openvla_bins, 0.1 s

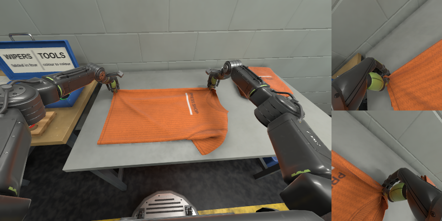R 293 -151 782, 0 67 75, -7 -74 66, 0, tips 18 43 123, 22 58 127, 6 54 126, -13 48 122, -27 50 109. L -309 -123 753, 0 66 75, 7 75 -66, 0, tips 12 -47 121, 22 -55 126, 2 -56 126, -12 -49 122, -28 -51 109. Base. Head -3 48. Camera 1322, 0 -67 -75

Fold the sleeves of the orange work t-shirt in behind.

128 128 129 128 128 128 0 128 128 128 128 128 128 128 128 128 128 128 128 128 128 128 128 128 128 128 128 127 0 128 128 128 128 128 128 128 128 128 128 128 128 128 128 128 128 128 128 128 128
